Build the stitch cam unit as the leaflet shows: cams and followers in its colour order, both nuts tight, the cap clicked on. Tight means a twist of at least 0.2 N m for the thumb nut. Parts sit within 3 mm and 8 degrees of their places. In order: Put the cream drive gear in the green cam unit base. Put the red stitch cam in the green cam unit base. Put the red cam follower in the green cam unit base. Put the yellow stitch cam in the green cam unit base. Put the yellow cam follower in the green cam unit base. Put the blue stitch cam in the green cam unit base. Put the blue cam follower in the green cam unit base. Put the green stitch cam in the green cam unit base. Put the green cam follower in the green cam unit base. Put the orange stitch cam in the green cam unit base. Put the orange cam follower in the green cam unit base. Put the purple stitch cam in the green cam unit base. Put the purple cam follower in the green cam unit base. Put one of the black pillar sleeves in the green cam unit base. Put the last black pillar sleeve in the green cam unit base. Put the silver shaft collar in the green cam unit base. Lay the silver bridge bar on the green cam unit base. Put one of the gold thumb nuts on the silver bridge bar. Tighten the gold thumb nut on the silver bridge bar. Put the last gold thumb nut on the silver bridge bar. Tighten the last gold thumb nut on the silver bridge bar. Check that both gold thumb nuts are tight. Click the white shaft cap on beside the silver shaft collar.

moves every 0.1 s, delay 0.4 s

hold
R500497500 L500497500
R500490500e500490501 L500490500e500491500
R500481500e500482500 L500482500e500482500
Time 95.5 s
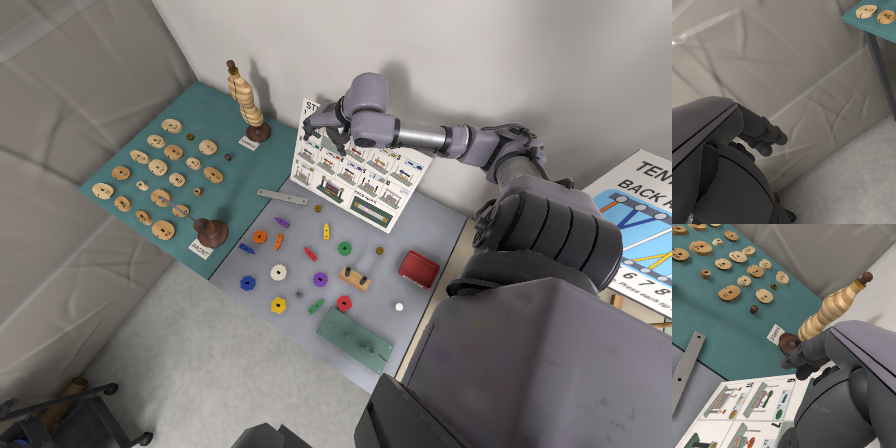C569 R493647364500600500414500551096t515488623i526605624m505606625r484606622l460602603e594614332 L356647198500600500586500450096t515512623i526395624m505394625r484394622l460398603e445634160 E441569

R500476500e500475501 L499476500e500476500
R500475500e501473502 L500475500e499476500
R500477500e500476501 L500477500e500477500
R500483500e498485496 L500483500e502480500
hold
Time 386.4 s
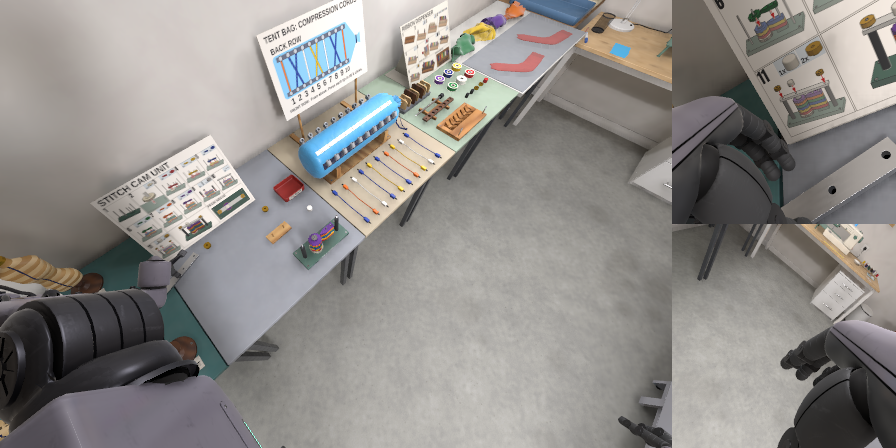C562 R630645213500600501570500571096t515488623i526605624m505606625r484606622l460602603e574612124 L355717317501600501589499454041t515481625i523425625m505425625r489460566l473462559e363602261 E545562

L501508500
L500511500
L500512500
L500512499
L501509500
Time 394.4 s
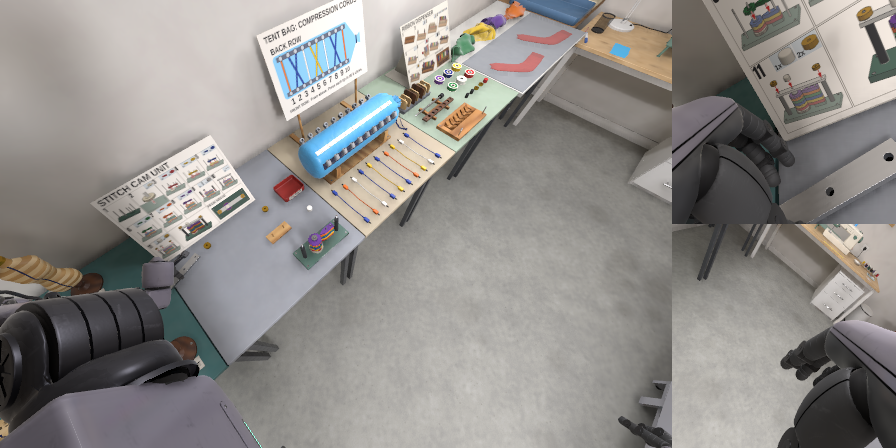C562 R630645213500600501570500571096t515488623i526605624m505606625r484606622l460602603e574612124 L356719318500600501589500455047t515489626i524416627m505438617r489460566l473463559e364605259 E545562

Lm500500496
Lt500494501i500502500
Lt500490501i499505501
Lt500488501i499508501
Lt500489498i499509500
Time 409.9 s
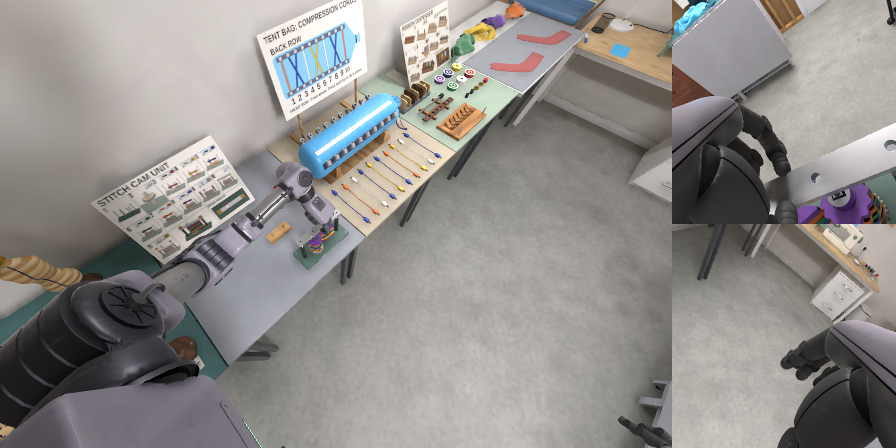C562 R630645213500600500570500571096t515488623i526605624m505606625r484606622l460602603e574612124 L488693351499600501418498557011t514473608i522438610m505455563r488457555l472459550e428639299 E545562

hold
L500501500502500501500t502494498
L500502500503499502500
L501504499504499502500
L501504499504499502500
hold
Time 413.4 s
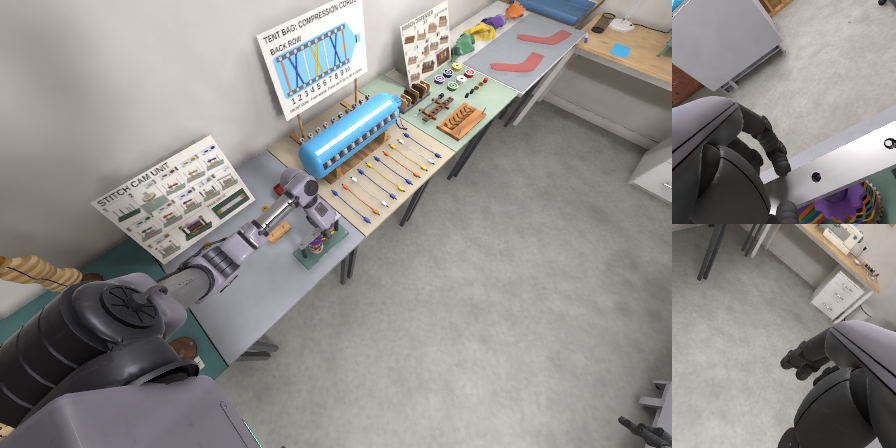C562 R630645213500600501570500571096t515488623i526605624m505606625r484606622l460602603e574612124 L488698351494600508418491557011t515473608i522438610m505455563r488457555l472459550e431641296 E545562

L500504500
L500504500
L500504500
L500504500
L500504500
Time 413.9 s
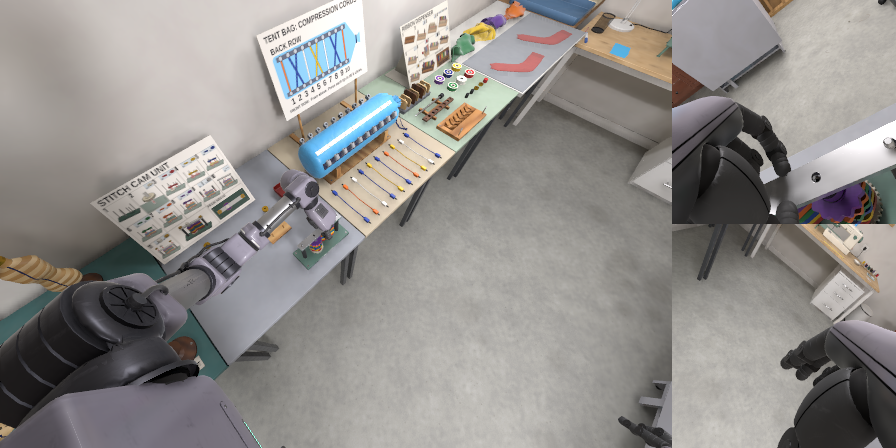C562 R630645213500600501570500571096t515488623i526605624m505606625r484606622l460602603e574612124 L488700350494600508418491557011t515473608i522438610m505455563r488457555l472459550e432641295 E545562

hold
hold
hold
L500502500t501497499i500504499
Lt500500501i500501500
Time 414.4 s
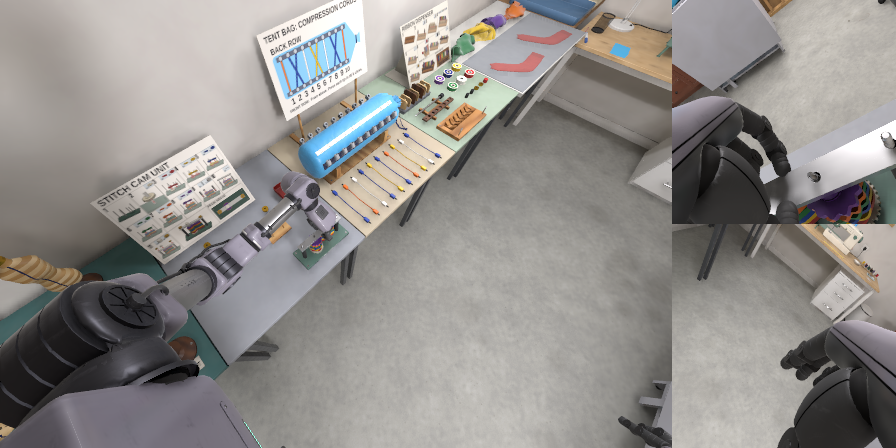C562 R630645213500600501570500571096t515488623i526605624m505606625r484606622l460602603e574612124 L488702351494600508418491557011t515473608i522438610m505455563r488457555l472459550e432642295 E545562

Lt500501500i500499500
hold
Lt500502500i500498500
Li500498500
Lt500506501i501494500m500500501r500500501
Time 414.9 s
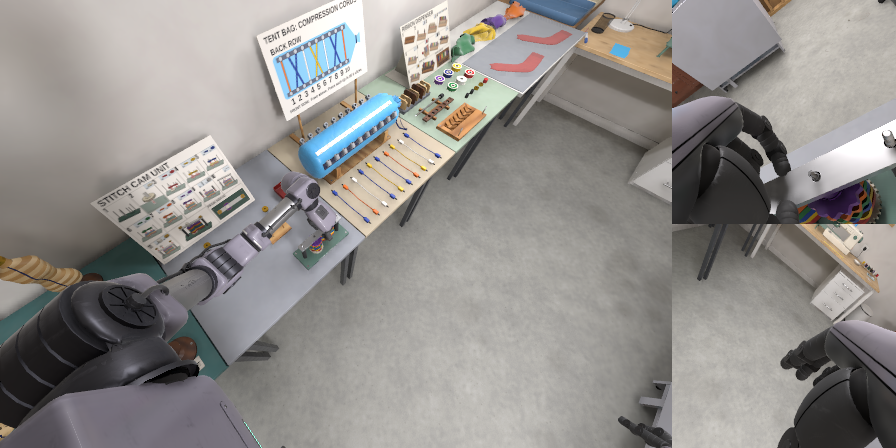C562 R630646213500600501570500571096t515488623i526605624m505606625r484606622l460602603e574612124 L488702351494600508418491557012t515473608i522437610m505455563r488457555l472459550e433642295 E545562

Lt500508501i501491500m500501505r500502505l500501504
Lt500506501m500502507r500501505l501503505
Lt500501500m500502508r500501505l501502506
Li500499499m500500506r500501505l500501505
Lm500499504r500501505l500500504
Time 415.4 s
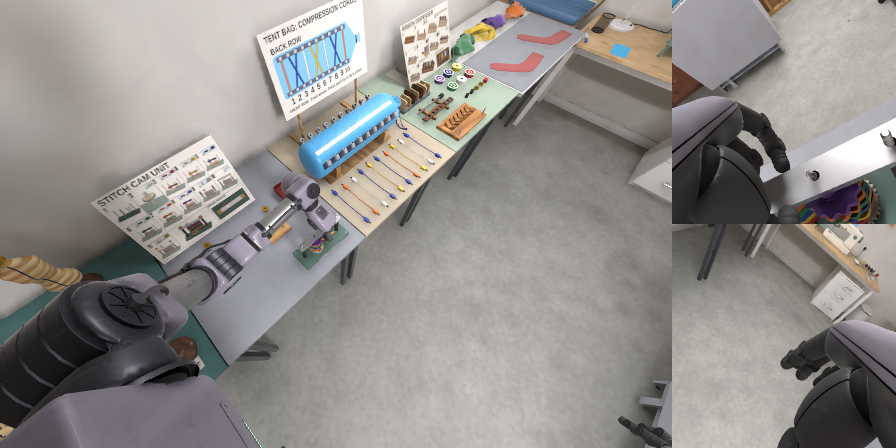C562 R630645213500600501570500571096t515488623i526605624m505606625r484606622l460602603e574612124 L488702351494600508418491557019t515478608i523432610m505455563r488457556l472459550e433642295 E545562

Lr500501504
Lm500500501
Lm500500501
hold
hold
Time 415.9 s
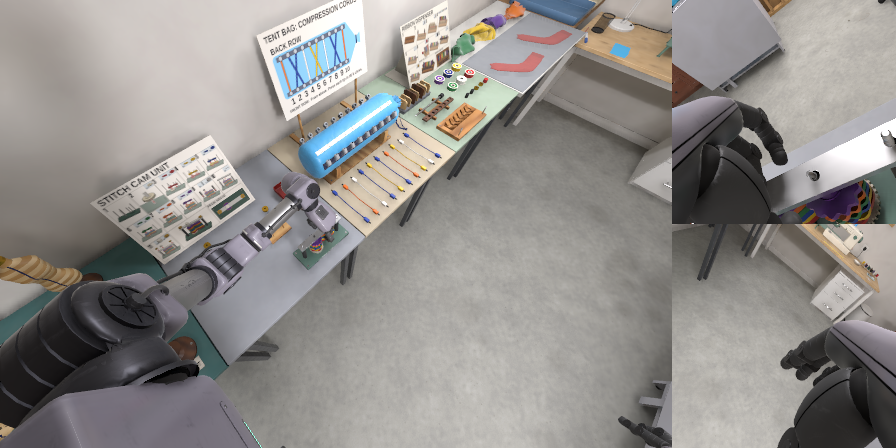C562 R630645213500600501570500571096t515488623i526605624m505606625r484606622l460602603e574612124 L488702351494600508418491557024t515480609i523427609m505456573r489460566l473462559e433642295 E545562

L500495500499500499500
L500490501498499498500
L499484501496499497500
L498480501495498496500
L496479503495495496500
L494483504496492497500
L489490507497488498500
L485497510498484499500
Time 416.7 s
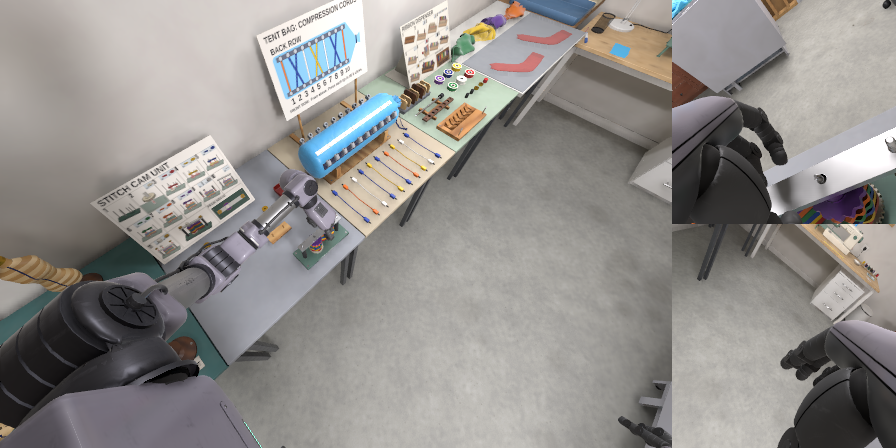C562 R630645213500600501570500571096t515488623i526605624m505606625r484606622l460602603e574612124 L488698351497600505418495556024t515480609i523427609m505456574r489460566l473462559e430640297 E545562

L482500512499482500500
L482501512500482500500
L483501511501482500500
L483502511501482499500
L483502511500481499500
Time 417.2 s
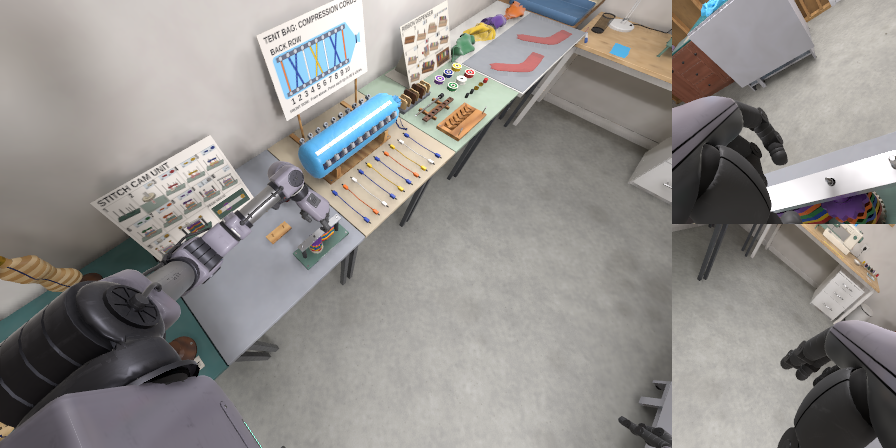C562 R630645213500600501570500571096t515488623i526605624m505606625r484606622l460602603e574612124 L484691353501600499409501542024t515480609i523427609m505456574r489460566l473462559e420636300 E545562

L484501511500482500500
L484501511500482500500
L483501511500482500500
L483501511501481500500
L482503512501482500500
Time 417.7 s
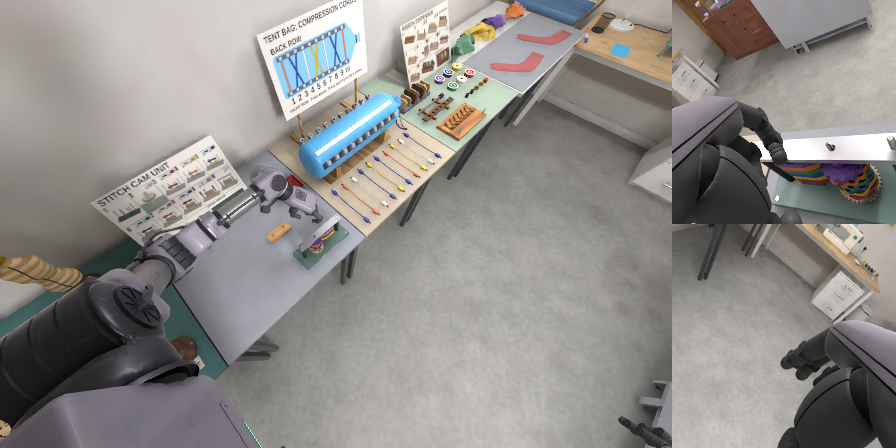C562 R630645213500600501570500571096t515488623i526605624m505606625r484606622l460602603e574612124 L474692360501600499400502507024t515480609i523427609m505456574r489460566l473462559e404630298 E545562

L480507512500482500500
L477510514500482500500
L475511514500482500500
L473512515501482500500
L473512516501482500500
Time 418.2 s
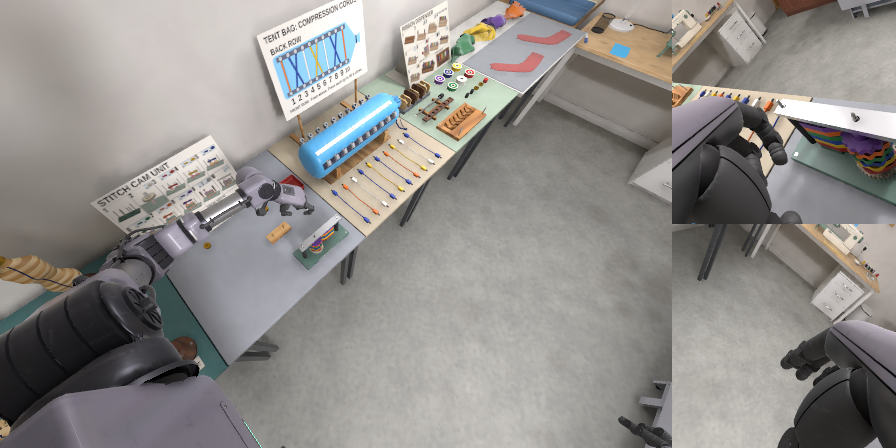C562 R630645213500600501570500571096t515488623i526605624m505606625r484606622l460602603e574612124 L465693366501600500403501475024t515480609i523427609m505456574r489460566l473462559e396626297 E545562

L474513515501481500500
L475513515500482500500
L474514515500482500500
L474513516500482501500
L474512516501481501500
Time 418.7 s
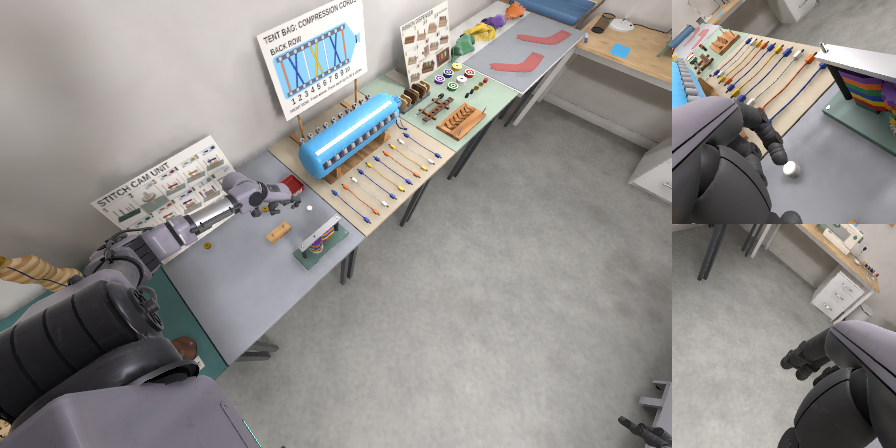C562 R630645213500600501570500571096t515488623i526605624m505606625r484606622l460602603e574612124 L454698372502600500414502448024t515480609i523427609m505456574r489460566l473462559e392624295 E545562

L475512516501482500500
L475513515501482500500
L476514515500482501500
L478516513500484501500
L483518512501489500500
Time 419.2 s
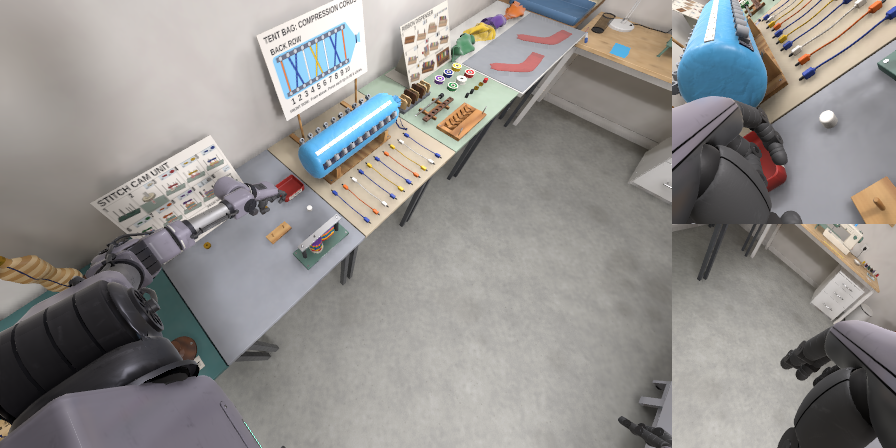C562 R630645213500600501570500571096t515488623i526605624m505606625r484606622l460602603e574612124 L440705380501600500436501423024t515480609i523427609m505456574r489460566l473462559e393626293 E545562

L488520509
L492522507
L493522506500500501500
L495518505
L497512504
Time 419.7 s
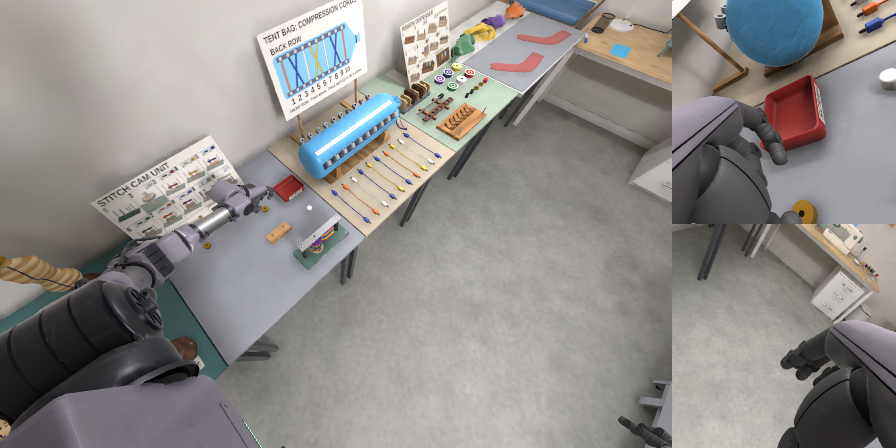C562 R630645213500600501570500571096t515488623i526605624m505606625r484606622l460602603e574612124 L428712387502600501459501409024t515480609i523427609m505456574r489460566l473462559e399630294 E545562

L498506502
hold
hold
hold
hold
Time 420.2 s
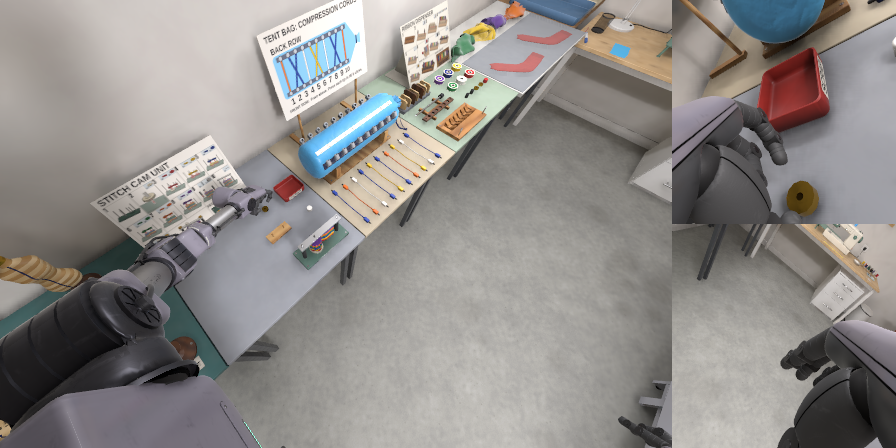C562 R630645213500600501570500571096t515488623i526605624m505606625r484606622l460602603e574612124 L425722390501600501460502408024t515480609i523427609m505456574r489460566l473462559e408633298 E545562

L501502500
L501504500
L501507500
L499508500
L500509501
L501508502
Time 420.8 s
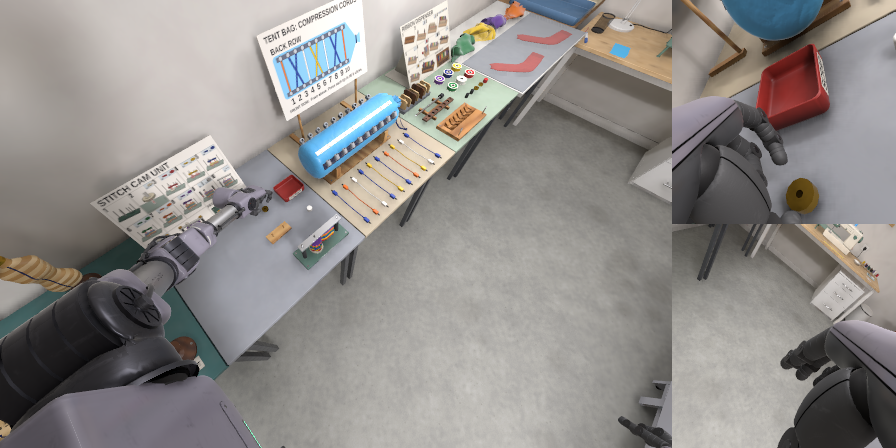C562 R630645213500600501570500571096t515488623i526605624m505606625r484606622l460602603e574612124 L425722390501600501460501408024t515480609i523427609m505456574r489460566l473462559e409633298 E545562

L501507501
L500505500
hold
hold
L500500500
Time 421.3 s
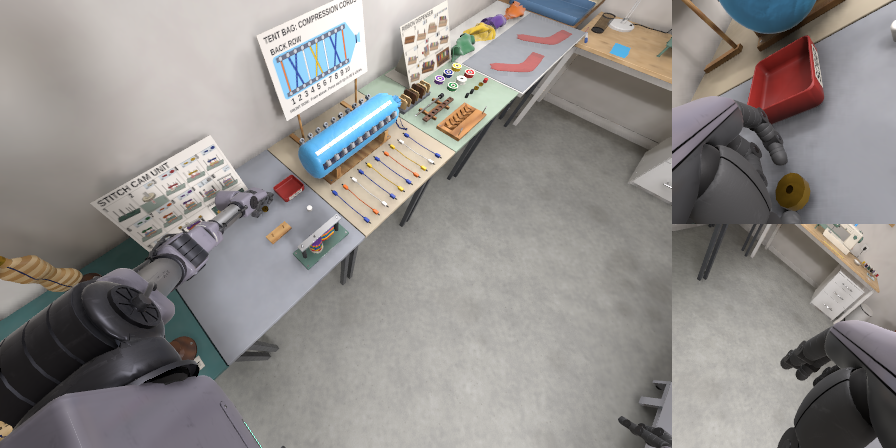C562 R630645213500600501570500571096t515488623i526605624m505606625r484606622l460602603e574612124 L426727391501600501460502408024t515480609i523427609m505456574r489460566l473462559e415633301 E545562

hold
Lt500498500i500501500
Lt500495500i499505500
hold
Li499505500
Li499505500
Lt500499500i499505500
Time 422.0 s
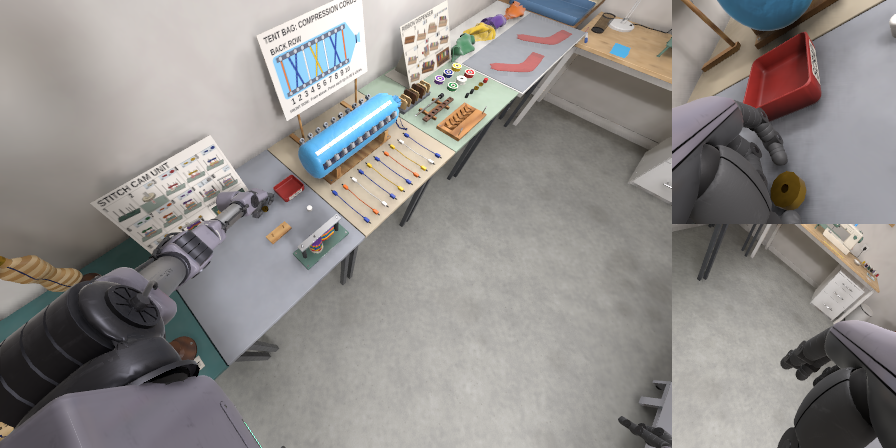C562 R630645213500600501570500571096t515488623i526605624m505606625r484606622l460602603e574612124 L426728391501600501460501408023t515479609i523427609m505456574r489460566l473462559e416633302 E545562

Lt500498500i499505500
Lt500497500i499505500
Lt500501500i500502500
Lt501499499i500502499m500500499
Lt501496498i500504498m500500497r500500497l500500498
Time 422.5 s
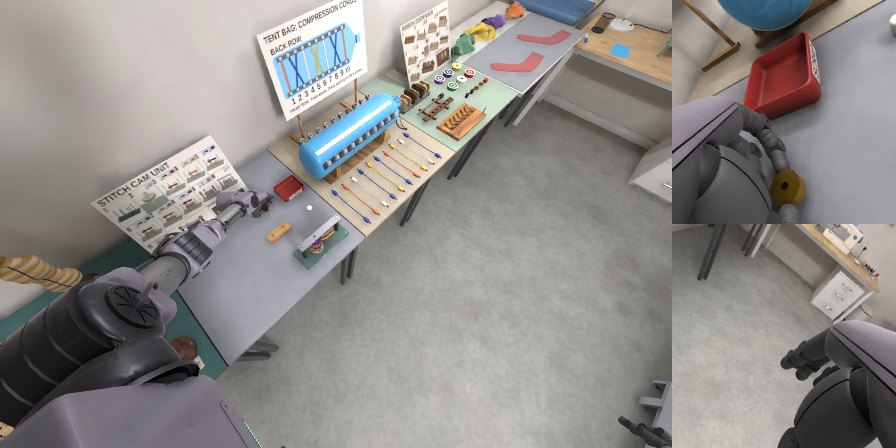C562 R630645213500600501570500571096t515488623i526605624m505606625r484606622l460602603e574612124 L426728391501600501460501408014t515475609i522436609m505456574r489460566l473462559e416633302 E545562

Lt501493497i500505497
Lm500500497r500500497l500500497
Lt501493498i500507497m500500497r500500497
Lm500500497l500500498
Lm500500497r500500497l500500498
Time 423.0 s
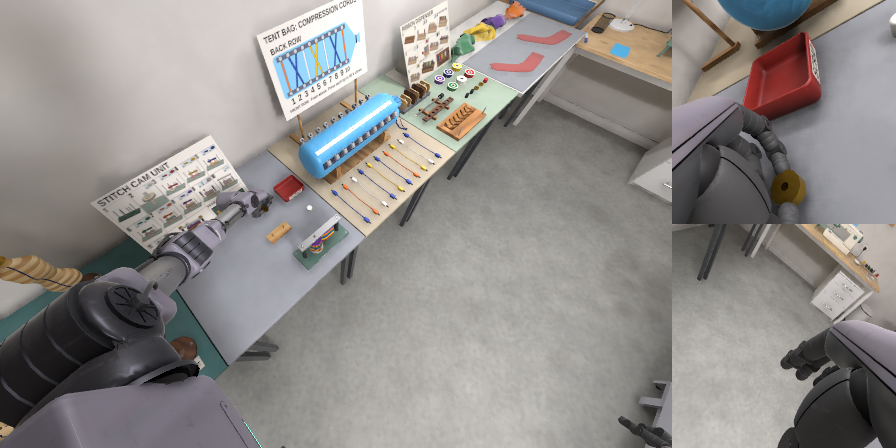C562 R630645213500600501570500571096t515488623i526605624m505606625r484606622l460602603e574612124 L426728391501600501460501408011t515473608i522438609m505456572r489460564l473462558e416633302 E545562

Lm500500497r500499497l500500498
hold
Lm500500497r500499497l500499498
hold
hold
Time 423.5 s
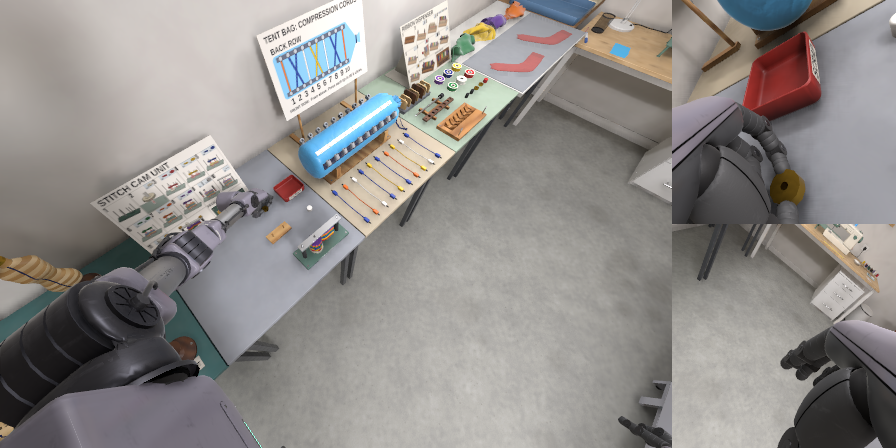C562 R630645213500600501570500571096t515488623i526605624m505606625r484606622l460602603e574612124 L426728391501600501460501408011t515473608i522439609m505456567r489459559l473462554e416633302 E545562

L500496500m500499498r500499499l500499498
L500493500
L499491500
L500491500
L500491500
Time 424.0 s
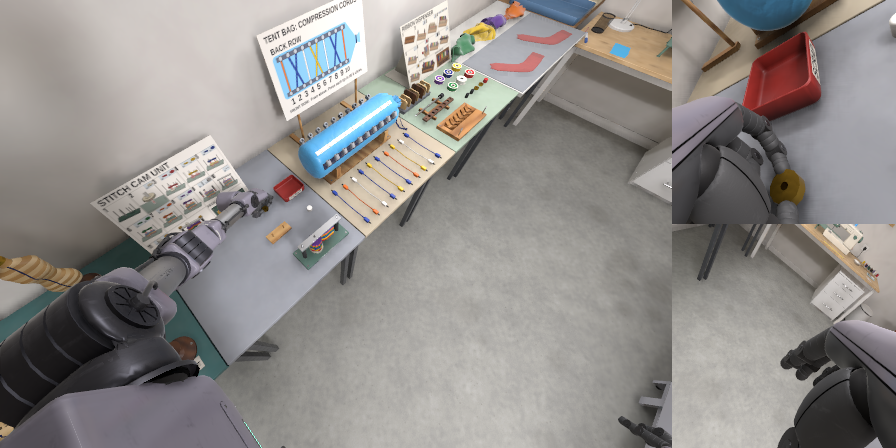C562 R630645213500600501570500571096t515488623i526605624m505606625r484606622l460602603e574612124 L426727391501600501460501408011t515473608i522438609m505456564r488458556l472461552e415633301 E545562

L501492500
L501494501
hold
hold
hold
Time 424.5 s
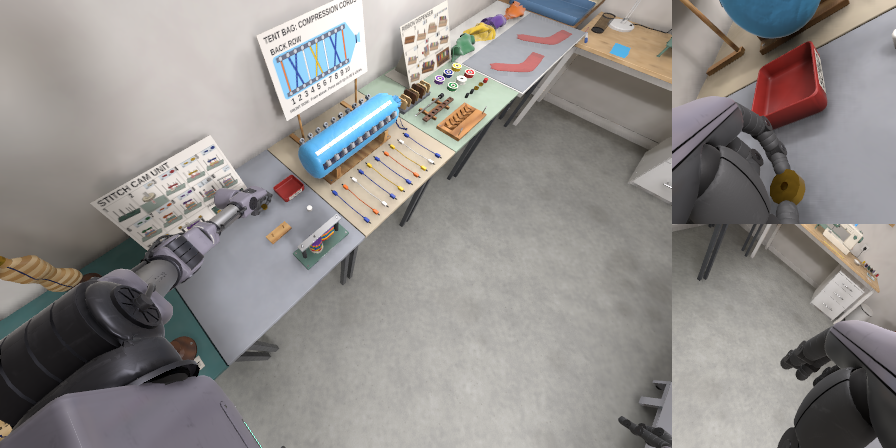C562 R630645213500600501570500571096t515488623i526605624m505606625r484606622l460602603e574612124 L426723390501600501460501408011t515473608i522438609m505455563r488457556l472460551e411633299 E545562

L501497498500501500500
L504494497
L507489495500501500500
L511485494500502500500
L512481493
L514479493500502499500
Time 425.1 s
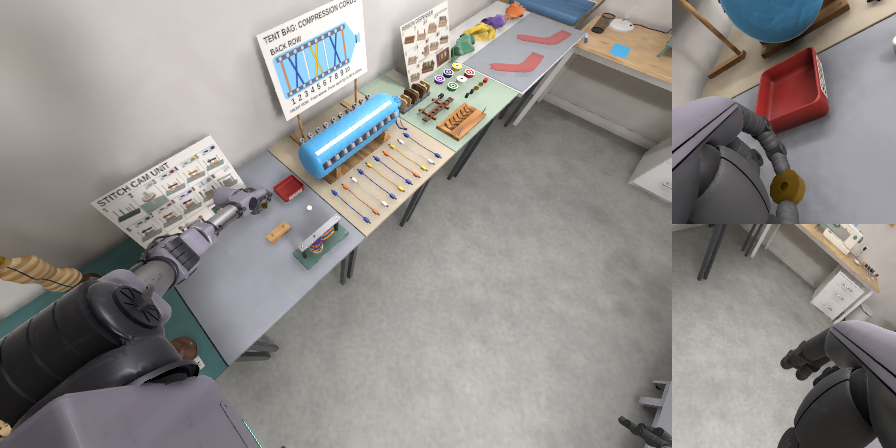C562 R630645213500600501570500571096t515488623i526605624m505606625r484606622l460602603e574612124 L426721390501600501459501409011t515473608i522438609m505455563r488457556l472460551e409633298 E545562

L518479493500503499500
L523480492500505500500
L529481489500506500500
L533483488499507500500
L535484487499508500500
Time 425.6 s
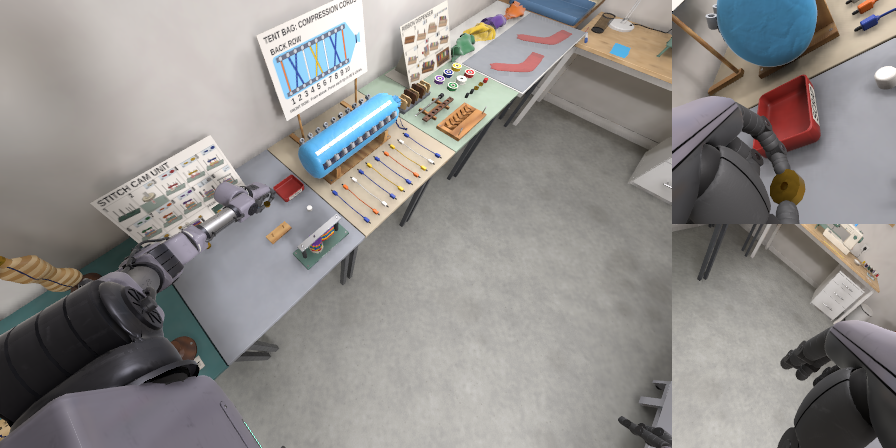C562 R630646213500600501570500571096t515488623i526605624m505606625r484606622l460602603e574612124 L433712387501600501456502410011t515473608i522438609m505455563r488457556l472460551e400631293 E545562

L536484488500508499500
L535484488500508499500
L534484489500508500500
L535483489500508500500
L536483488499508500500
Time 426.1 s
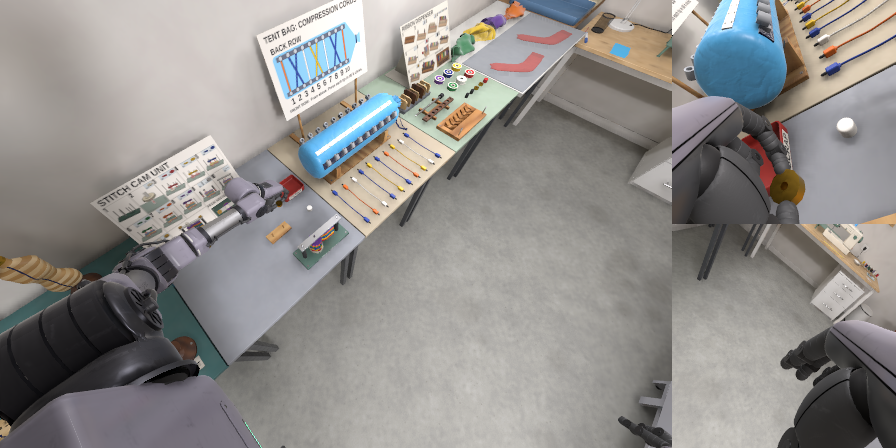C562 R630645213500600501570500571096t515488623i526605624m505606625r484606622l460602603e574612124 L448703382501600501446501416011t515473608i522438609m505455563r488457556l472460551e399632291 E545562

L535483488499508500500
L536484488500509499500
L535487488500508499500
L535491489500508500500
L535496491500508500500
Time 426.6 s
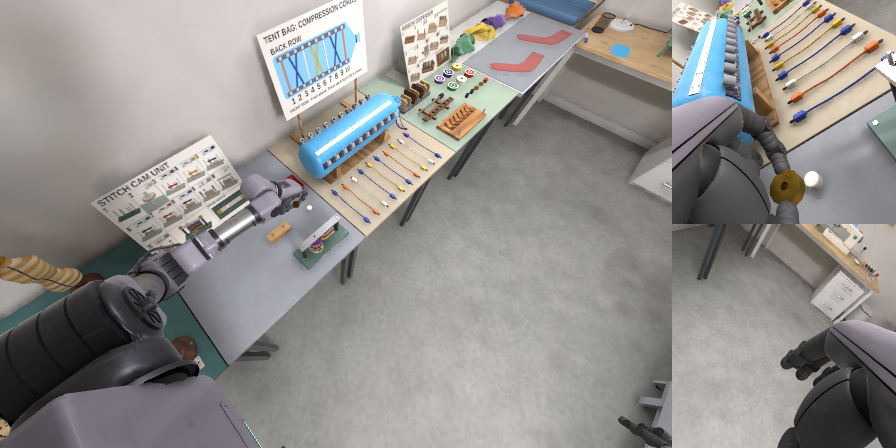C562 R630645213500600500570500571096t515488623i526605624m505606625r484606622l460602603e574612124 L466695376501600501435501424011t515473608i522439609m505455563r488457556l472460551e404635290 E545562

L535499491499508500500
L533501490499508500500
L533501490500508500500
L532501490500508500500
L532501491500508500500
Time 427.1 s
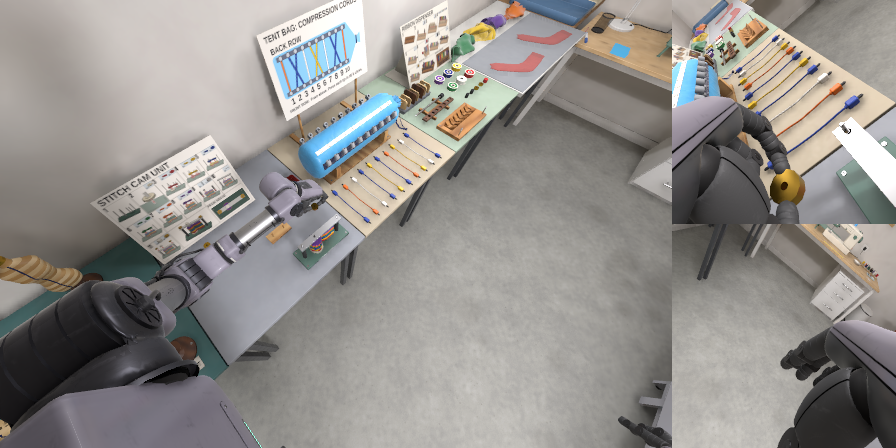C562 R630645213500600500570500571096t515488623i526605624m505606625r484606622l460602603e574612124 L484690370501600501425502434011t515473608i522439609m505455563r488457556l472460551e416641289 E545562

L521504495500505500500
L510507497
L501507499
L500505500
hold
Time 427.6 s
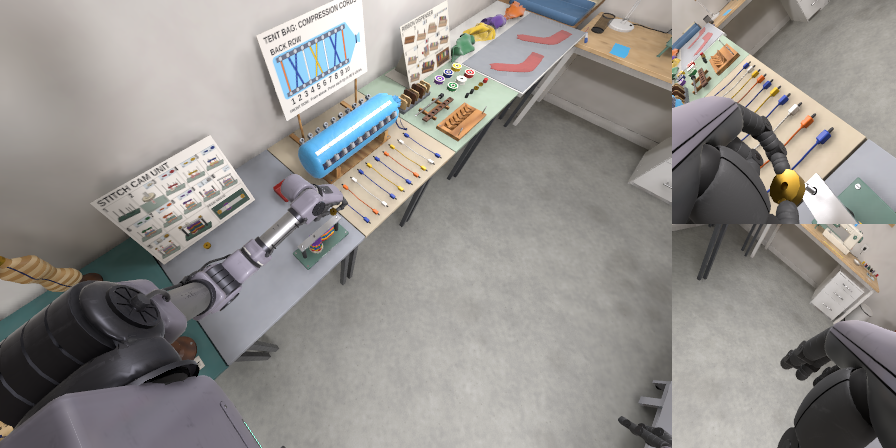C562 R630645213500600500570500571096t515488623i526605624m505606625r484606622l460602603e574612124 L501691365501600500416501446011t515473608i522439609m505455563r488457556l472460551e434646287 E545562

L500501501
hold
hold
L500500500500504500500
L500500500500508500500
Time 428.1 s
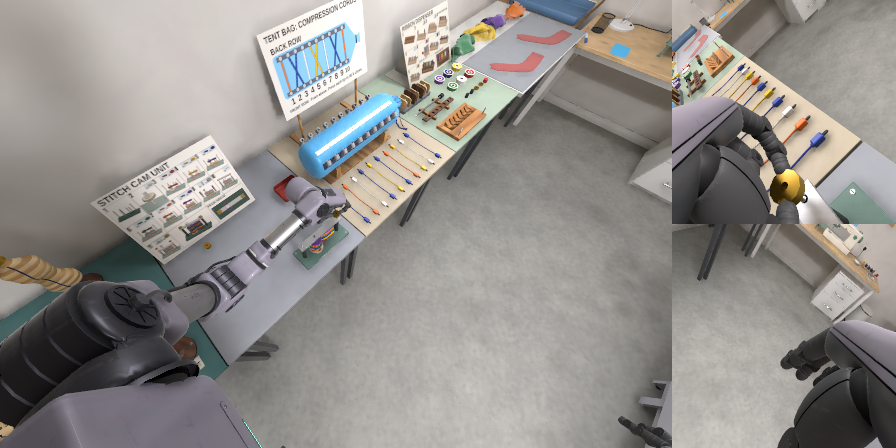C562 R630645213500600501570500571096t515488623i526605624m505606625r484606622l460602603e574612124 L501694365501600500416501446011t515473608i522439609m505455563r488457556l472460551e435646286 E545562

L500500501500512500500
L501500501500515500500
L501500501500517500500
L500501501500518500500
L500501501499518499500
L501501501499518499500
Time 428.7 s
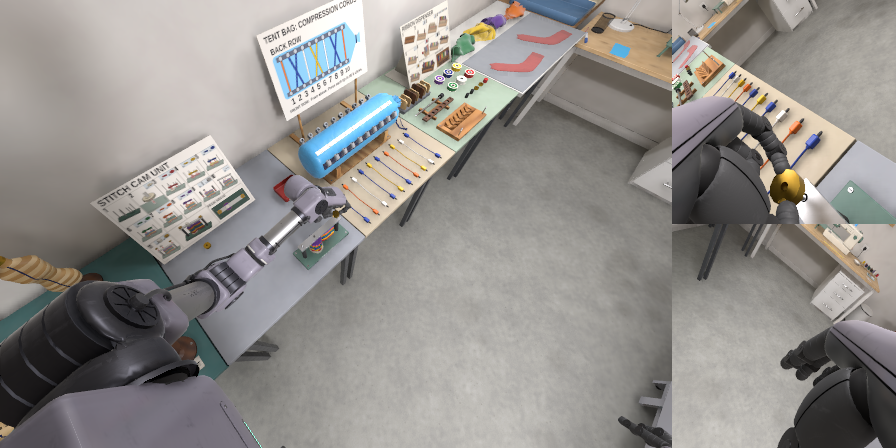C562 R630645213500600501570500571096t515488623i526605624m505606625r484606622l460602603e574612124 L501694365501600500411501454011t515473608i522439609m505455563r488457556l472460551e434645288 E545562

L501500501500517500500
L501501500500518500500
L501501500500518500500
L500500501500517500500
L500500501500513500500
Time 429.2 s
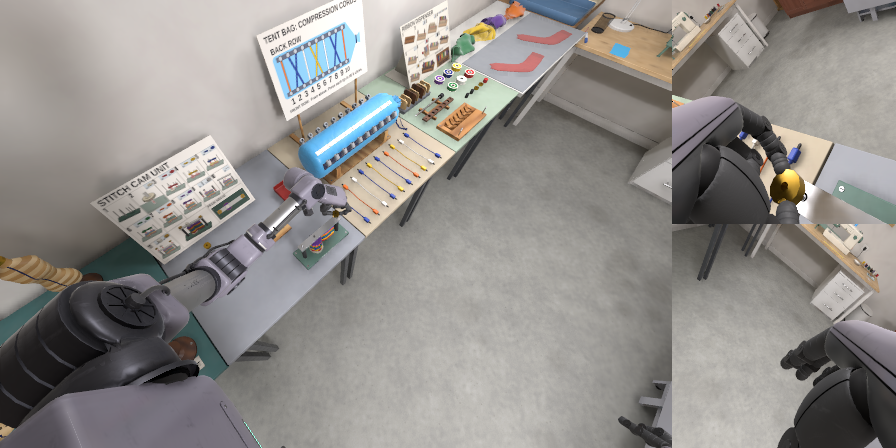C562 R630645213500600501570500571096t515488623i526605624m505606625r484606622l460602603e574612124 L502694366502600500401502484011t515473608i522439609m505455563r488457556l472460551e435642296 E545562

L500500501500510500500
L501500500499506500500
L500500500
hold
hold
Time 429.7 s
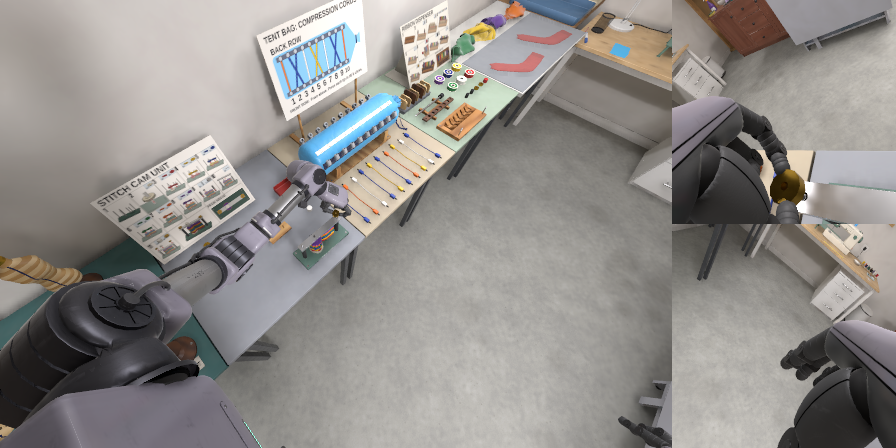C562 R630645213500600501570500571096t515488623i526605624m505606625r484606622l460602603e574612124 L502695366502600500401502513011t515473608i522439609m505455563r488457556l472460551e440638302 E545562

hold
L501500500
L502501501t501494499i500508496l500499500
L503501501
L502501500
L501502500
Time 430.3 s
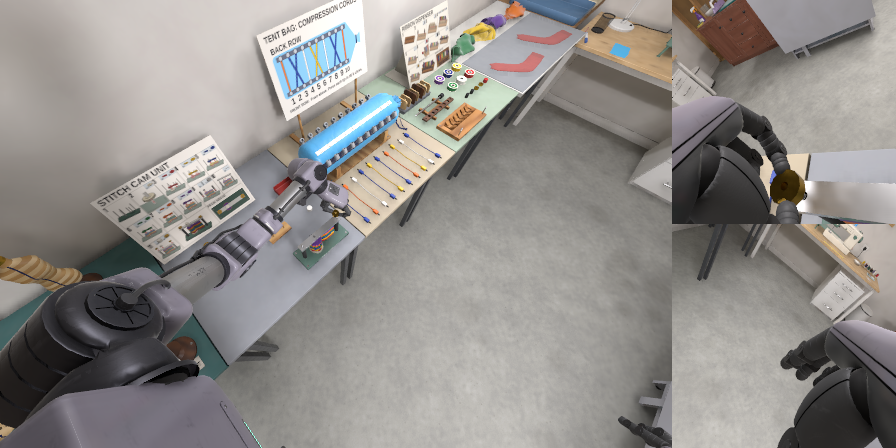C562 R630645213500600501570500571096t515488623i526605624m505606625r484606622l460602603e574612124 L502695366502600499402502518011t515473608i522439609m505455563r488457556l472460551e441637303 E545562

hold
L500501500
hold
hold
hold
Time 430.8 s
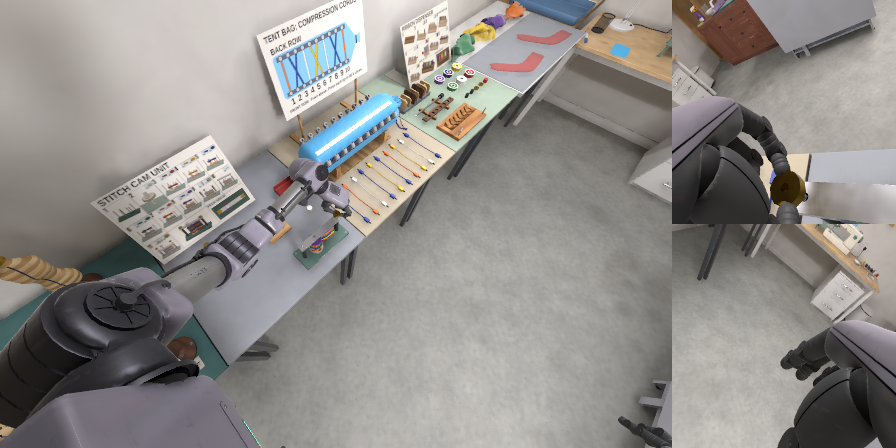C562 R630645213500600501570500571096t515488623i526605624m505606625r484606622l460602603e574612124 L503696366502600499402502518011t515474609i522439609m505455563r488457556l472459551e443637303 E545562

L501500500
L501500499
L501501499
hold
L500502500
hold
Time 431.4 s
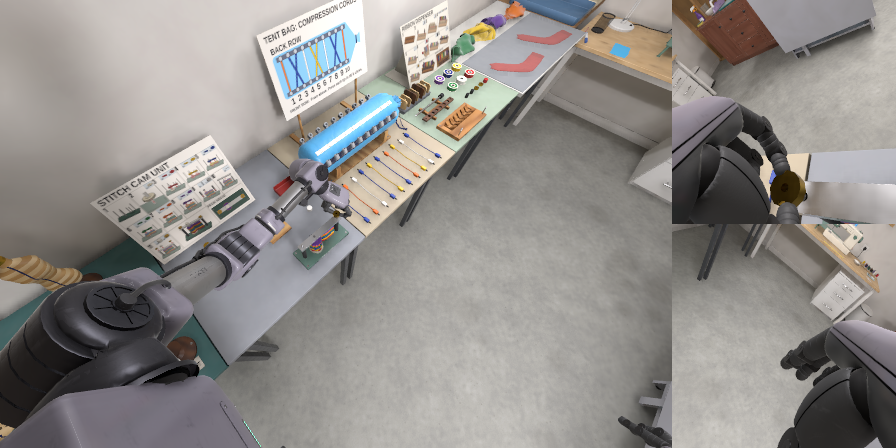C562 R630645213500600501570500571096t515488623i526605624m505606625r484606622l460602603e574612124 L503696366502600499402502518011t515474609i522439609m505455563r488457556l472459551e443637303 E545562

L500501499
hold
Lt502493497i500506497
hold
L500500500500500501500
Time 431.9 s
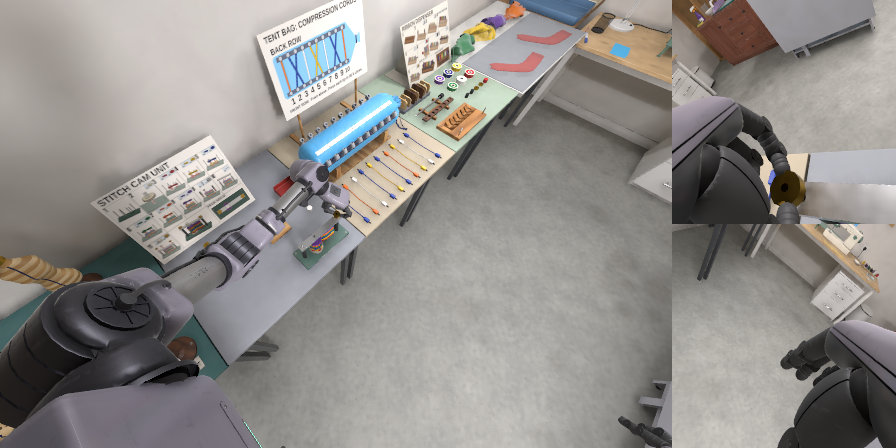C562 R630645213500600501570500571096t515488623i526605624m505606625r484606622l460602603e574612124 L503697366502600499402502518011t515474609i522439609m505455563r488457556l472459551e443637303 E545562

L501500500500500502500
L501500501500500504500
L501500501500500505500
L501500500499500505500
hold
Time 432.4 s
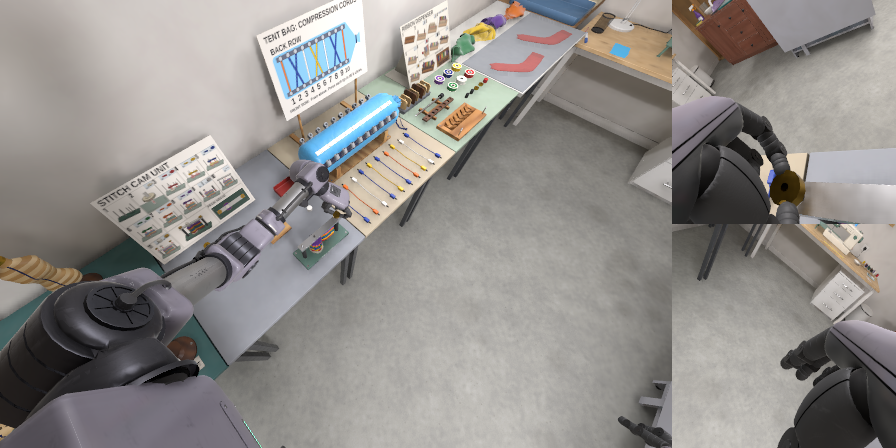C562 R630645213500600501570500571096t515488623i526605624m505606625r484606622l460602603e574612124 L503697366501600499402501518011t515473609i522439609m505455563r488457556l472459551e443637303 E545562

L500501500
L500502500
L500502500
hold
L500502500
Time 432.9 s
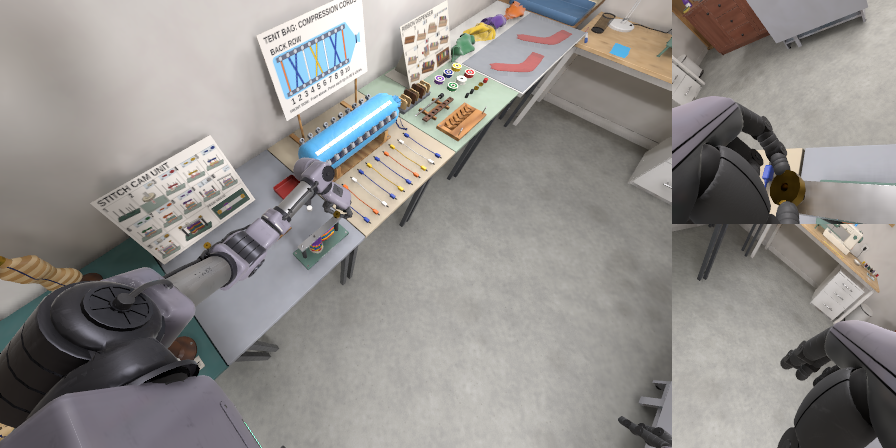C562 R630645213500600501570500571096t515488623i526605624m505606625r484606622l460602603e574612124 L503697366495600498402495518011t515473609i522439609m505455563r488457556l472459551e447637303 E545562

hold
hold
hold
L500500500
L500501500
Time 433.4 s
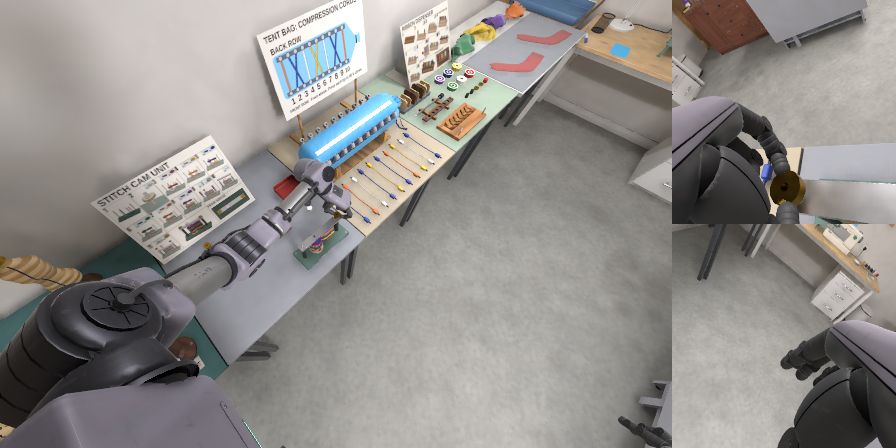C562 R630645213500600501570500571096t515488623i526605624m505606625r484606622l460602603e574612124 L503698366495600498402495518011t515473609i522439609m505455563r488457556l472459551e447637303 E545562

L500502500
L500502500
L500502500
hold
L501501500
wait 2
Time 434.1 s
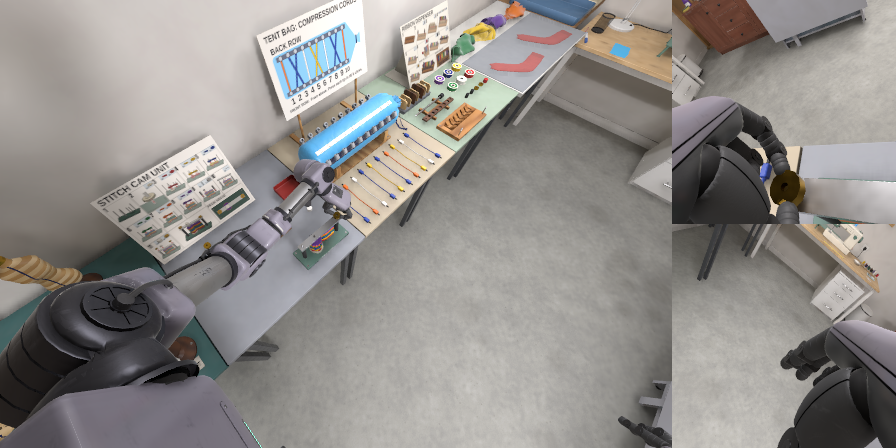C562 R630645213500600501570500571096t515488623i526605624m505606625r484606622l460602603e574612124 L503699366495600498402495518011t515473609i522439609m505455563r488457556l472459551e447637303 E545562

L501500500500507500500
L501500499500514500500
L501500499500518500500
L501501499500519500500
L501501500500519501500
L501501500500519501500
